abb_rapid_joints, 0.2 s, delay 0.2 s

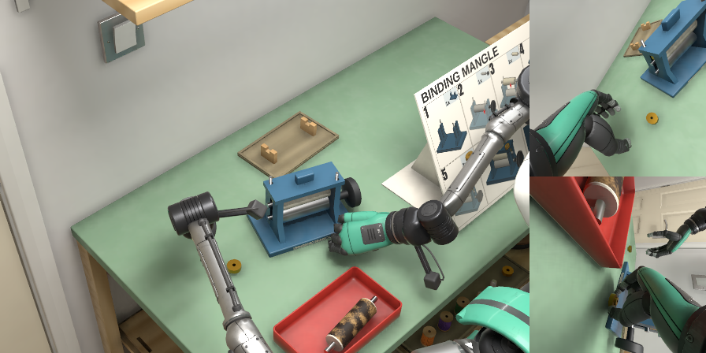R joints 113 19 -108 120 -152 69 -140, 504 72 837, 66 -25 -71, 40 92 4, 12, tips 15 28 124, 16 65 125, 7 45 63, -10 43 56, -22 42 51. L joints 104 64 -80 85 98 -63 -15, 631 310 903, 0 0 -100, -82 57 0, 56, tips 15 -11 124, 21 -82 126, 4 -82 125, -13 -83 121, -28 -85 109. Torso joints 144. Base. Camera -108 850 1967, 52 -49 -70, -68 -74 1
T_ROB_R: MoveAbsJ [113.1,19.5,-108.4,120.3,-152.3,68.6,-139.8], vmax, fine, tool0;
T_ROB_R: g_MoveTo 11.9;
T_ROB_R: Set_thumb [14.6,28.2,124.2];
T_ROB_R: Set_index [15.5,65.2,125.2];
T_ROB_R: Set_middle [6.7,45.1,63.0];
T_ROB_R: Set_ring [-9.8,42.6,56.4];
T_ROB_R: Set_little [-21.8,41.5,50.9];
T_ROB_L: MoveAbsJ [103.6,63.6,-80.1,84.7,97.7,-62.6,-15.1], vmax, fine, tool0;
T_ROB_L: g_MoveTo 56.1;
T_ROB_L: Set_thumb [15.1,-11.0,124.4];
T_ROB_L: Set_index [21.3,-82.0,125.6];
T_ROB_L: Set_middle [4.0,-82.3,125.3];
T_ROB_L: Set_ring [-13.0,-82.5,121.3];
T_ROB_L: Set_little [-27.8,-84.8,109.3];
Set_torso [144.1];
Set_base [0.0,0.0,0.0];

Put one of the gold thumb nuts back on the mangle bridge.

T_ROB_R: MoveAbsJ [113.7,19.4,-107.2,120.4,-149.8,69.4,-139.9], vmax, fine, tool0;
T_ROB_R: g_MoveTo 0.0;
T_ROB_R: Set_thumb [15.1,32.5,122.9];
T_ROB_R: Set_index [15.6,61.2,124.2];
T_ROB_R: Set_middle [6.7,44.1,67.0];
T_ROB_R: Set_ring [-9.8,41.6,59.4];
T_ROB_R: Set_little [-20.8,40.6,53.9];
T_ROB_L: g_MoveTo 55.9;
T_ROB_L: Set_thumb [15.2,-11.3,124.5];
T_ROB_L: Set_index [21.2,-81.8,125.6];
T_ROB_L: Set_middle [4.1,-82.3,125.3];
T_ROB_L: Set_ring [-13.0,-82.4,121.3];
T_ROB_L: Set_little [-27.9,-85.0,109.3];
Set_base [0.1,0.0,0.0];
